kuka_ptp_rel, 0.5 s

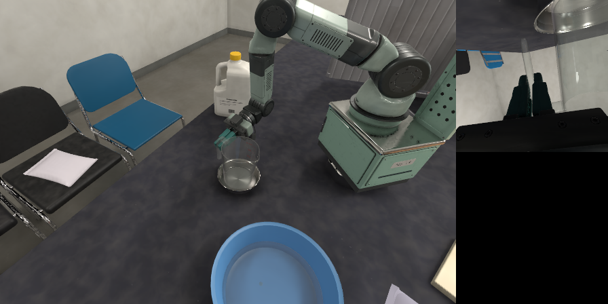R joints 23 64 -13 120 -60 -83 4, 480 -131 119, 82 48 -32, -51 86 1, 9. Camera 593 459 651, -17 -71 -69, -97 23 0

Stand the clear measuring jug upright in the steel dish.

PTP_REL {A1 0.04, A2 0.98, A3 0.29, A4 -0.69, A5 0.22, A6 0.19, A7 -0.09}
GRIP(0.0)
